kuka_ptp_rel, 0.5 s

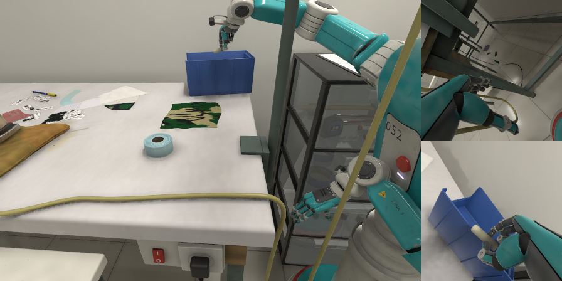R joints 140 56 -118 73 63 -91 83, 429 -388 938, 15 -12 -98, 29 -94 15, 3, tips 11 20 72, 12 37 73, 4 29 44, -6 27 39, -14 27 36. L joints 7 15 -68 129 -32 -97 61, 207 -7 631, 0 0 -100, -100 0 0, 63, tips 10 8 81, 14 -69 82, 3 -70 83, -8 -70 80, -19 -69 68. Torso joints 183. Camera 398 357 1058, 9 -85 -52, -100 -9 -3

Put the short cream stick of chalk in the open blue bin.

R: PTP_REL {A1 -4.59, A2 0.93, A3 4.70, A4 -30.85, A5 5.13, A6 8.97, A7 -20.89}
R: GRIP(0.0)
L: PTP_REL {A1 0.00, A2 0.08, A3 0.06, A4 0.04, A5 0.08, A6 0.06, A7 0.01}
